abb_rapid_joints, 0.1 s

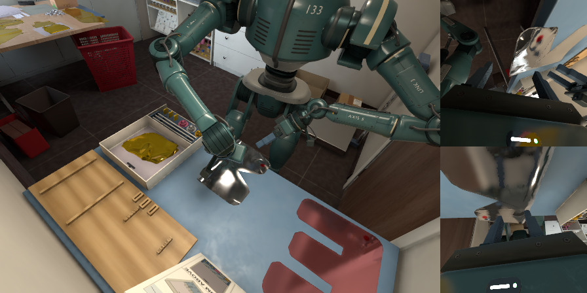R joints 73 10 -93 71 -75 93 56, 390 -9 838, -52 3 -85, 5 -100 -7, 45. L joints 56 54 -114 142 2 -49 6, 250 64 820, 35 -56 -75, 85 -15 51, 86. Torso joints 395. Base. Camera 820 120 1371, -63 -25 -74, -45 89 8
T_ROB_R: MoveAbsJ [73.1,10.5,-93.4,70.8,-75.2,92.7,55.7], vmax, fine, tool0;
T_ROB_R: g_MoveTo 44.9;
T_ROB_L: MoveAbsJ [56.2,54.1,-114.1,141.8,1.6,-49.4,5.9], vmax, fine, tool0;
T_ROB_L: g_MoveTo 85.5;
Set_torso [394.8];
Set_base [0.0,0.0,0.0];

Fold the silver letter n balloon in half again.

T_ROB_R: MoveAbsJ [72.2,11.2,-92.6,68.5,-72.0,92.9,63.0], vmax, fine, tool0;
